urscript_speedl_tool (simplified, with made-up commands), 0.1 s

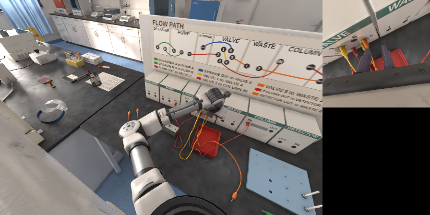R 298 539 500, 35 86 36, 72 0 -69, 26. Base. Head 30 44. Camera 660, 0 69 72, 100 0 0

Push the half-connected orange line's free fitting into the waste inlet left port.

speedl(in_tool([-0.020, 0.070, -0.011, -0.36, 0.00, 0.64]), a=5)
rq_move(195)
set_base([0.000, 0.000, 0.00])
set_head([0.00, 0.00])
